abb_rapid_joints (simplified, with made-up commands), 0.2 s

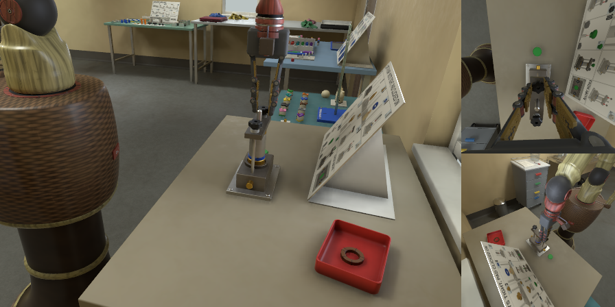R joints 9 15 31 87 0 46 92, 607 -90 990, 0 0 -100, 98 -20 0, 27. Torso joints 256. Base. Camera 495 -913 1263, 4 89 -44, 100 -3 3
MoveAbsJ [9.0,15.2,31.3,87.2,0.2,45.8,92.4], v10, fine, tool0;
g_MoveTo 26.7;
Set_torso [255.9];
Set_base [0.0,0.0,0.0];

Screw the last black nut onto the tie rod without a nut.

MoveAbsJ [8.9,15.1,31.3,87.4,0.1,45.8,123.6], v10, fine, tool0;
g_MoveTo 17.0;
Set_base [0.1,-0.1,0.0];
